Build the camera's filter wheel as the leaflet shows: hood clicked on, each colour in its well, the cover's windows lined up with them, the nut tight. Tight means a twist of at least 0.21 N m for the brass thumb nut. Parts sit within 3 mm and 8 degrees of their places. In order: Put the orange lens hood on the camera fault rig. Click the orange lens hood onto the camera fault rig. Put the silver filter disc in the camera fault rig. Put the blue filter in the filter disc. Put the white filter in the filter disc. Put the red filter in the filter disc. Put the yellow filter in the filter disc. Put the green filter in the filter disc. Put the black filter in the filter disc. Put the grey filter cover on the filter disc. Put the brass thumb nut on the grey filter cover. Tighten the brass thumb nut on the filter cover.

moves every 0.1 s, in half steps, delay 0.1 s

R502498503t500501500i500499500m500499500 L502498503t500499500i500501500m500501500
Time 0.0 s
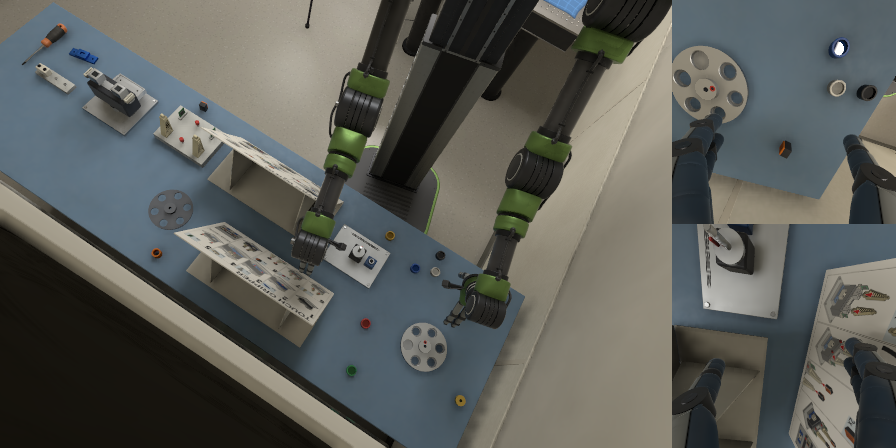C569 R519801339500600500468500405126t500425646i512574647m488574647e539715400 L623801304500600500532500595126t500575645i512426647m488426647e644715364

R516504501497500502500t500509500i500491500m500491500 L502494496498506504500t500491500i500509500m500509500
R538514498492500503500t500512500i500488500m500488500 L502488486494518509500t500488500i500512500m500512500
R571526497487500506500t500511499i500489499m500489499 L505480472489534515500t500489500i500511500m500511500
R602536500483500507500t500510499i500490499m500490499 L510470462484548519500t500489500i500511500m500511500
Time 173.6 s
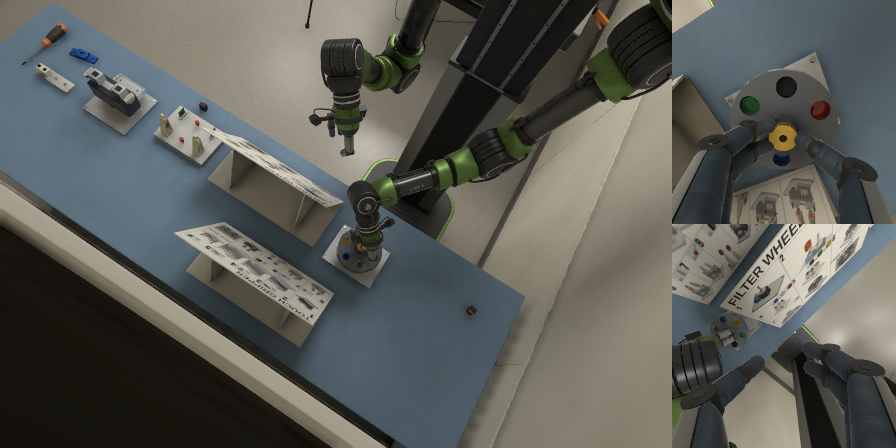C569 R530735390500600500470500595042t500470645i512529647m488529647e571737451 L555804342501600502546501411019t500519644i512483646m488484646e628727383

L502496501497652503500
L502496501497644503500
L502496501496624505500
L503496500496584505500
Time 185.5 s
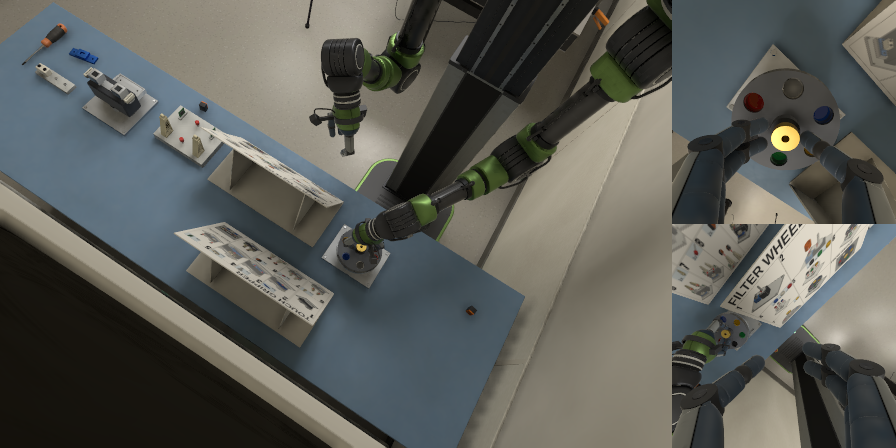C569 R530735390500600500470500595042t500470645i512529647m488529647e571737451 L555804342502600500400502493034t500526645i512475646m488475646e646734385

hold
hold
Lt500499500i500501500m500501500
L503498500500502500500t500495500i500505500m500504500
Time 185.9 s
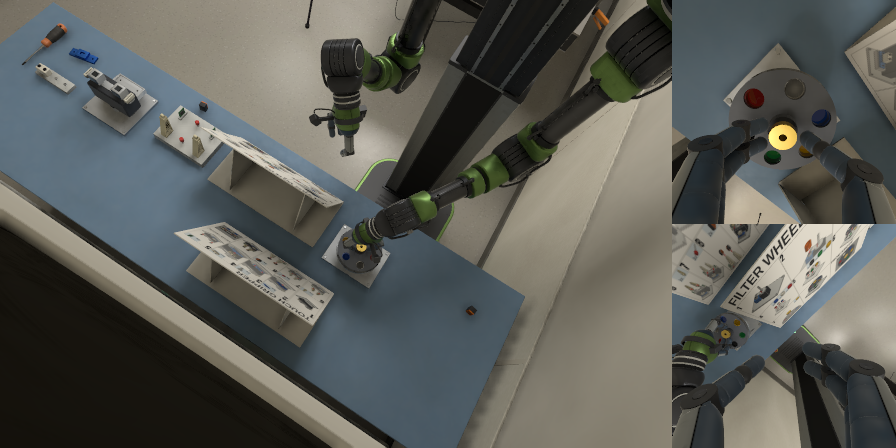C569 R530735390500600500470500595042t500470645i512529647m488529647e570737451 L554804342500600499402500482034t500526645i512475646m488475646e647734385

hold
L503498500500504500500t500495500i500505500m500504500
L502500501500506500500t500495500i500505500m500504500
L502500501500514500500t500501500i500505500m500504500
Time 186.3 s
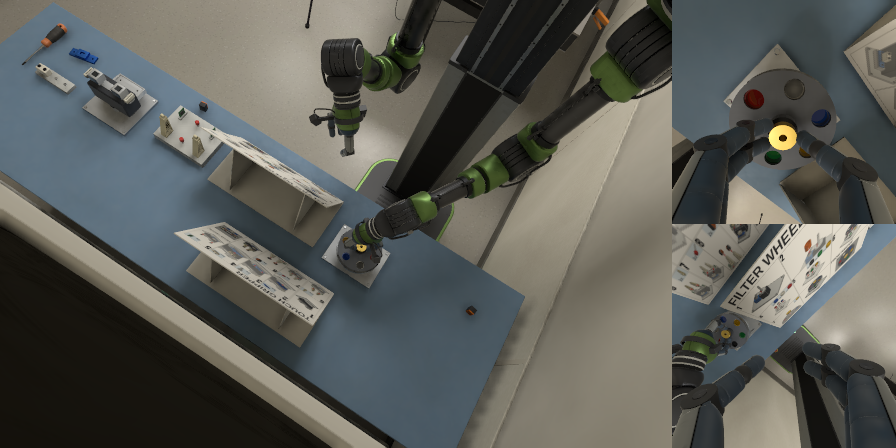C569 R530735390500600500470500595042t500470645i512529647m488529647e571737451 L554804342500600499401500483025t500521646i512480647m488479646e647734385

L503500503500546500500t500501500i500500499m500504501
L503500503500582500500t500492497i500505498m500504499
L503500503500616500500t500478492i500514495m500511496
L502498501502638501500t500470485i500521492m500518492
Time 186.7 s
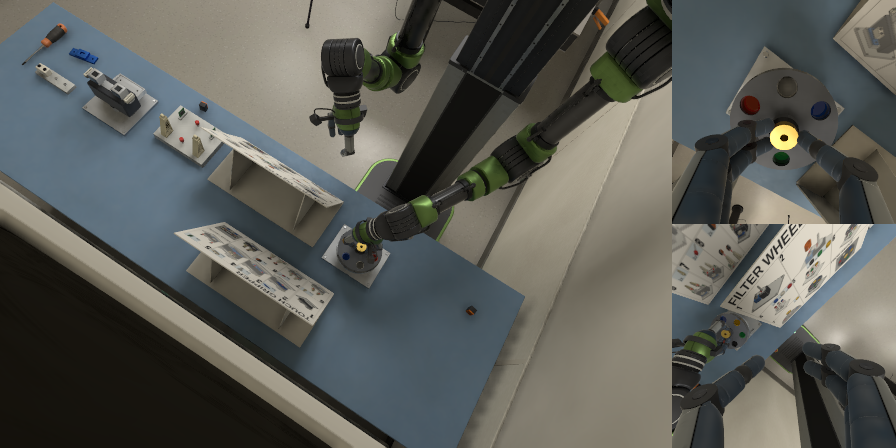C569 R530735390500600500470500595042t500470645i512529647m488529647e571737451 L554804342501600499401501511022t500521645i512482646m488482646e646734384

L503498503503650500500t500467482i500523490m500521490
L503498503503656500500t500469483
L504496501503656500500t500470484
L504496501503656500500
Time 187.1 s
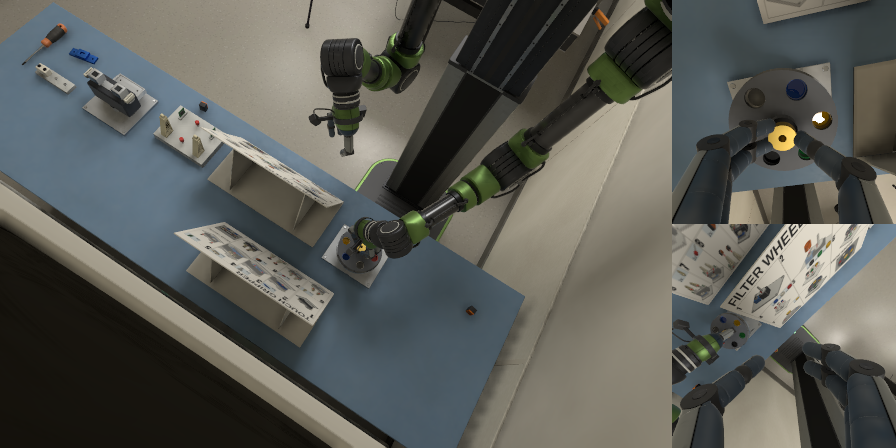C569 R530735390500600500470500595042t500470645i512529647m488529647e571737451 L554804342501600498433502574019t500518644i512483646m488483646e637730376

L504496501503656500500
L504496501504656498500
L506496500503656497500
L504496498503656497500
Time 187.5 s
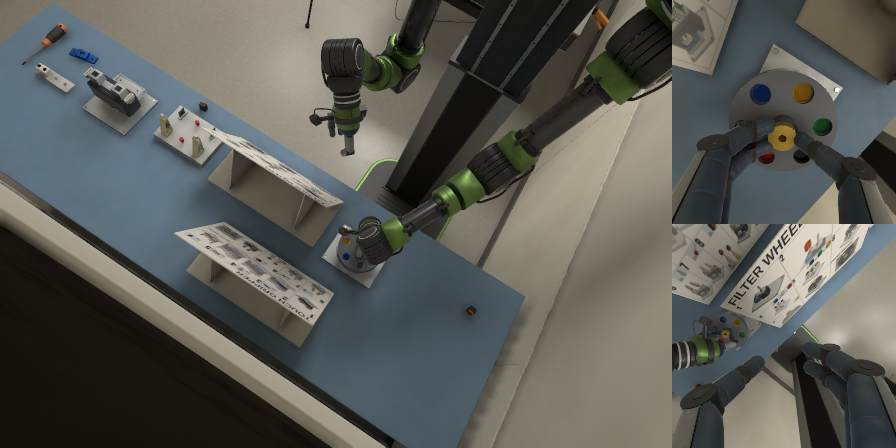C569 R530735390500600500470500595042t500470645i512529647m488529647e571737451 L555804342499600499525501597019t500518644i512483646m488483646e623721369

L504496498500658497500
L504496498500658497500
L504496498500658497500
L503496500498656496500
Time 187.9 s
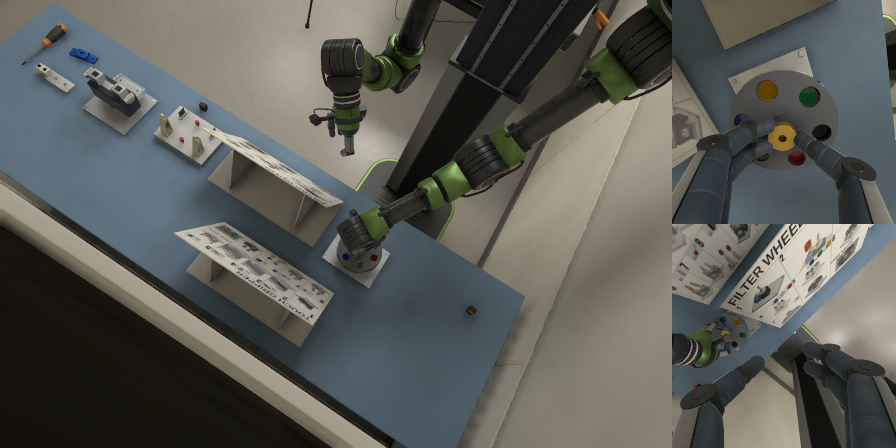C569 R530735390500600500470500595042t500470645i512529647m488529647e571737451 L555804342498600500585501552019t500518644i512483646m488483646e612713368

L503496500497656497500
L503496500497658497500
L503496500498658499500
L503496500496658499500
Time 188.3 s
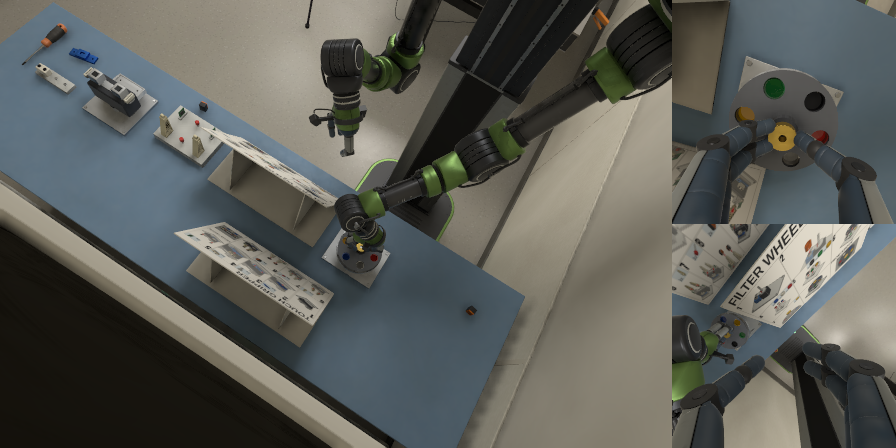C569 R530735390500600500470500595042t500470645i512529647m488529647e571737451 L555804342500600502591501458019t500518644i512483646m488482646e614718376

L502496501497658500500
L502496501496658502500
L502496501496658502500
L502496501496658502500
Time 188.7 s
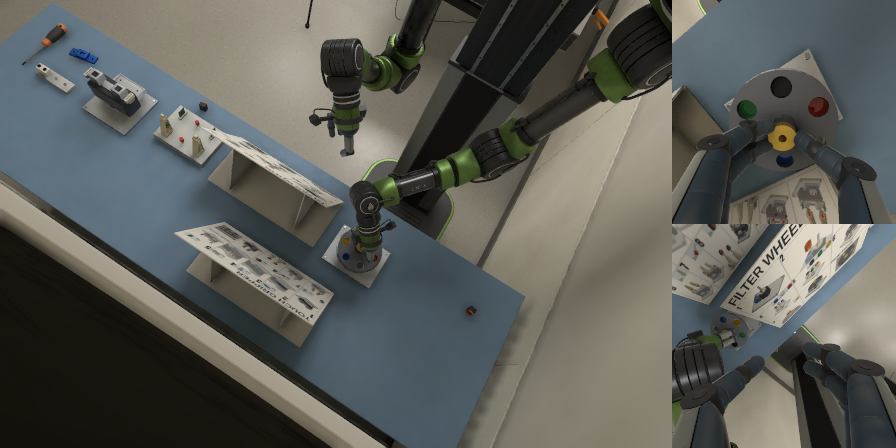C569 R530735390500600500470500595042t500470645i512529647m488529647e571737451 L555805342501600502525502403019t500519644i512483646m488483646e628727383

L502496501497652503500
L503496503497644503500
L502496501496624505500
L502496501496584505500
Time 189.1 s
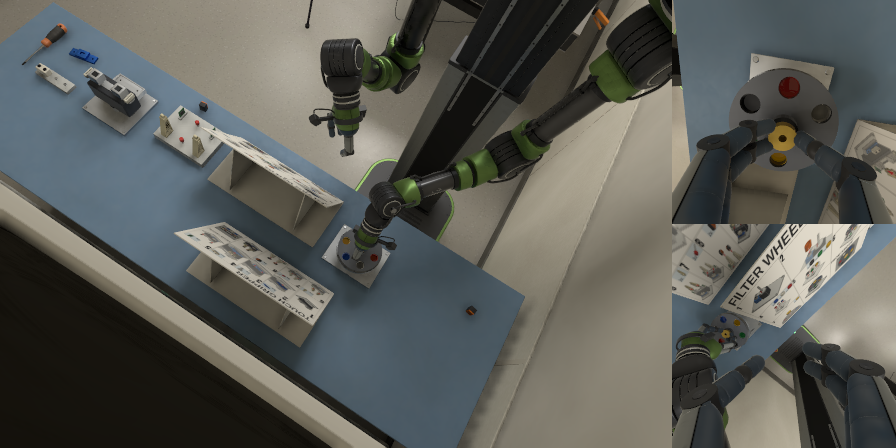C569 R530735390500600500470500595042t500470645i512529647m488529647e571737451 L554805342502600502453503412019t500519644i512483646m488483646e641733386

hold
hold
hold
hold
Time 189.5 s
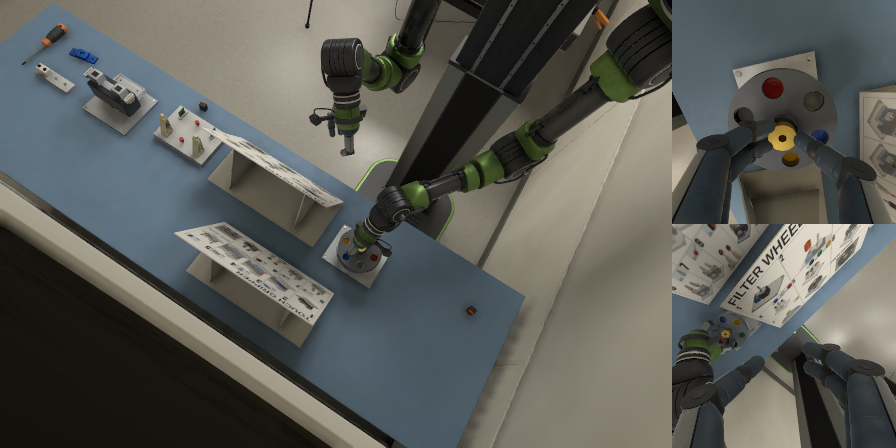C569 R530735390500600500470500595042t500470645i512529647m488529647e571737451 L554805342501600499424501435019t500518644i512483646m488483646e646734387

Lt500473487i500521491m500520491
L504496501500496503500t500487496i500510497m500510497
L504496501499492502500t500501500i500500501m500499500
L504496501499484502500t500502500i500498500m500498500
L503498500500452500500t500502500i500497500m500497500
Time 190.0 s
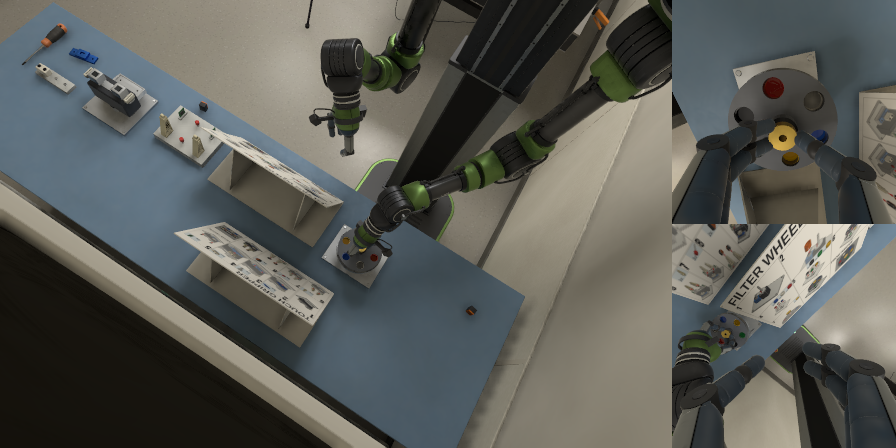C569 R530735390500600500470500595042t500470645i512529647m488529647e571737451 L554804342501600500425500434020t500519645i512482646m488482646e646734387

L503498500500416500500t500502499i500496499m500497499
L503498500500382500500m500497500
L503498500498362499500t500501499i500498500m500498500
L500498500497350500500
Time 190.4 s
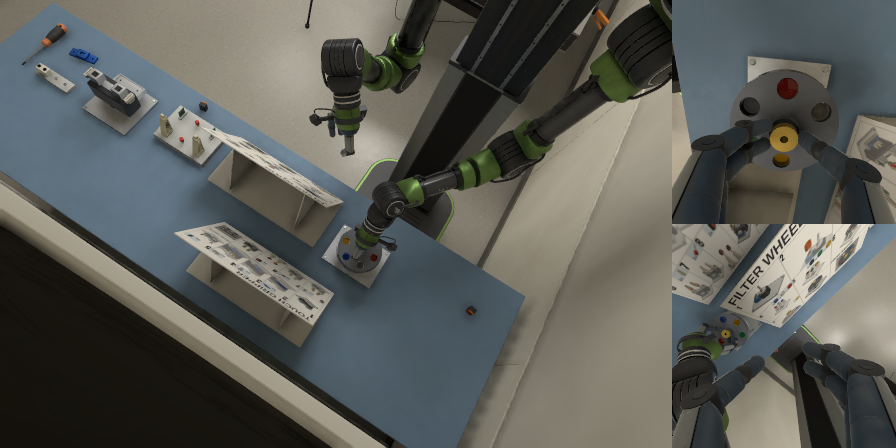C569 R530735390500600500470500595042t500470645i512529647m488529647e571737451 L555804342501600500447501415027t500523645i512479646m488479646e642733387

L501498498497344500500
L503496500497344500500t500501500i500498500m500499500
L503496500498344499500t500501501m500498500
L504496501500344497500t500502501
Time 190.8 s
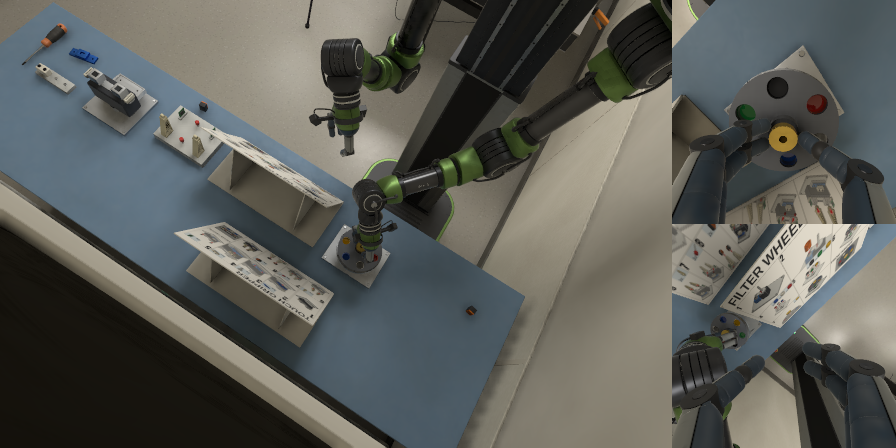C569 R530735390500600500470500595042t500470645i512529647m488529647e571737451 L555805342500600501538501407030t500524644i512477646m488477646e628728383

L504496501500344497500i500499501m500498501
L506496502501344496500
L506496502503344497500
L505496504503344500500
